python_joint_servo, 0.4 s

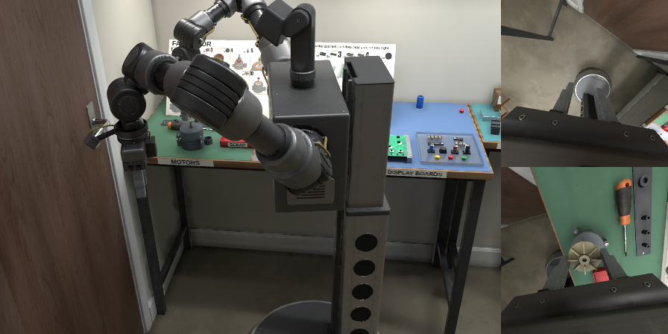R joints -27 124 20 125 -61 14 156, 407 -450 133, 8 -1 -100, -20 -98 -1, 58. L joints 150 35 -125 117 -73 44 -10, 427 280 303, 0 0 -100, 13 -99 0, 39. Torso joints 656. Base. Camera 165 1321 962, 2 -86 -51, -100 1 -4
right.servo_j([-0.479, 2.171, 0.355, 2.184, -1.059, 0.247, 2.718])
right.gripper.move(0.058)
left.servo_j([2.621, 0.615, -2.180, 2.036, -1.279, 0.765, -0.172])
left.gripper.move(0.039)
torso.move(0.656)
base.move(0.000, 0.000, 0.000)

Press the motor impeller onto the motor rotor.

right.servo_j([-0.491, 2.155, 0.341, 2.204, -1.056, 0.215, 2.720])
right.gripper.move(0.051)
left.servo_j([2.623, 0.615, -2.179, 2.039, -1.279, 0.764, -0.169])
